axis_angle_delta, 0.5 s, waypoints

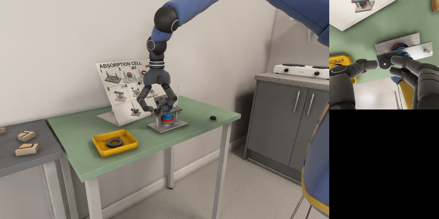R 698 83 86, 0 0 -100, -49 -87 0, 29, tips 0 -27 158, 15 25 161, -15 25 160. Base. Camera 169 646 359, 62 -71 -33, -75 -66 1

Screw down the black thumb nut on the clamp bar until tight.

position: -0.2 0.0 0.1; rotation: 0.01 0.01 1.00 58.8; thumb: 0.0 0.1 0.0; index: 0.0 0.0 0.0; middle: 0.0 0.0 0.0
base: 0.0 0.0 0.0
